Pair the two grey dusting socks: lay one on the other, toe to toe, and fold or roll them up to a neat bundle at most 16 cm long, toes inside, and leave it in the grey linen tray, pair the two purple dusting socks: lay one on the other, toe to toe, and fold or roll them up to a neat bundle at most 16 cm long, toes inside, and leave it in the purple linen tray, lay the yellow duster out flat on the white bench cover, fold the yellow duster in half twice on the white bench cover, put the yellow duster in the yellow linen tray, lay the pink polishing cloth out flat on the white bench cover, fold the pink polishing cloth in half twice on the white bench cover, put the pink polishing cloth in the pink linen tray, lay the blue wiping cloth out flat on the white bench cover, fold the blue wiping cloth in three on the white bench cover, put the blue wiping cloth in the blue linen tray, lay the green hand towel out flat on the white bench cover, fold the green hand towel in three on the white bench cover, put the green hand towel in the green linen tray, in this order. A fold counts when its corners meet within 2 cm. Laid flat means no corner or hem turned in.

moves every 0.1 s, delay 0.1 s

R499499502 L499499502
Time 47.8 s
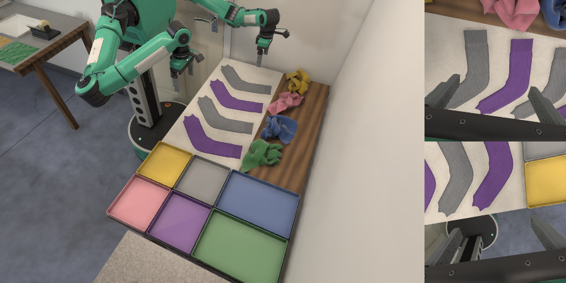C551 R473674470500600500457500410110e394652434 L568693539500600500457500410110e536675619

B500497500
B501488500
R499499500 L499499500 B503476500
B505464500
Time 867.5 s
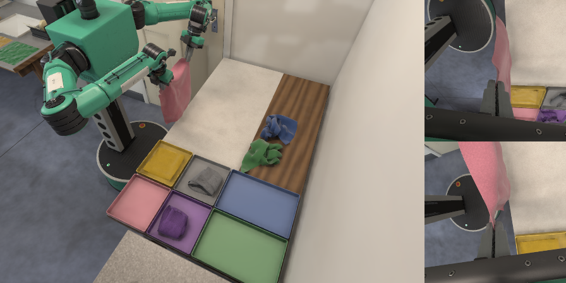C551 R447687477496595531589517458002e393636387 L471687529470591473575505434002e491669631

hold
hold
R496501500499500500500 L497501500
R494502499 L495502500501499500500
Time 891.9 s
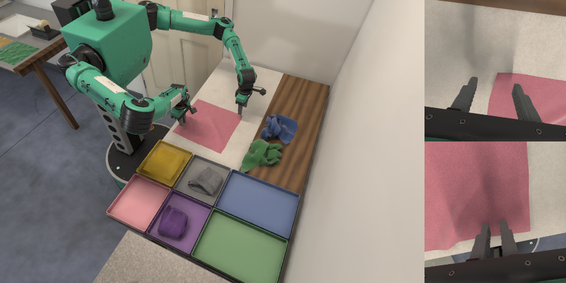C551 R464750477501600500452501413016e439652399 L544744499500600500451500413056e518676588

R497511495
R498504499499500500503
R496502499500500500497
R494502499
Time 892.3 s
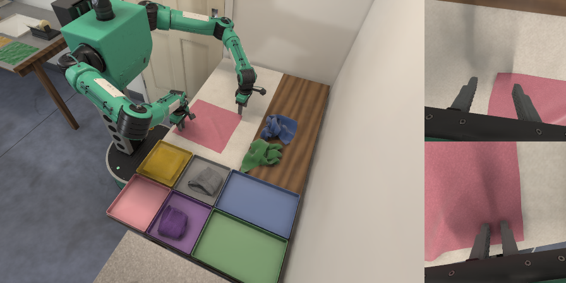C551 R463755475501600500452500412019e437655397 L544744499500600500451500413056e518676588

R491502498
R488502499
R488502498e498498498
R490500499500501501507e499497499
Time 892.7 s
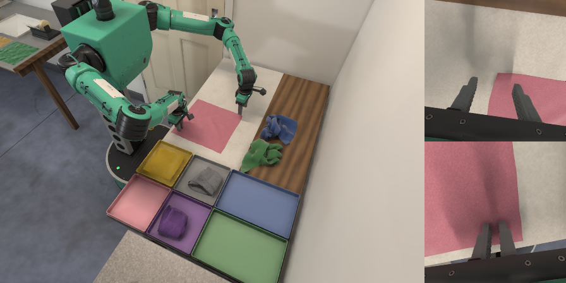C551 R460755474501600500452501412013e436654396 L544745499500600500451500413056e518676588

R495489503
R501476509500500500506
R510471520
R515476530500500500505
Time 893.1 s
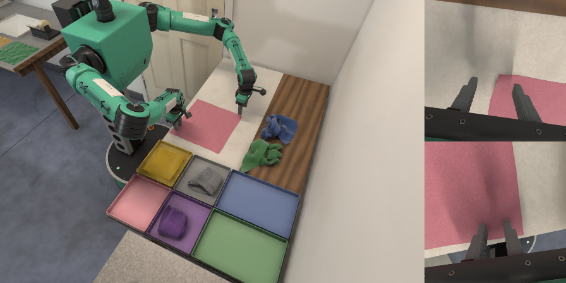C551 R459750475500600500451500413026e436651396 L544745499500600500451500413056e518677588

R520483536
R521490537500500500506e527498534
R519495535
R517498533
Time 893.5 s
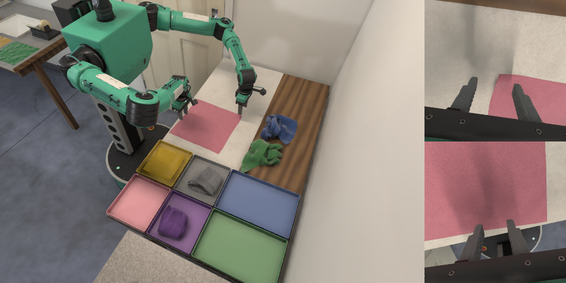C551 R466743488500600500451500413037e446648407 L544745499500600500451500413056e518677588

R515502532500500500500
R516505534
R518506538e519510535
R519507541e519511539
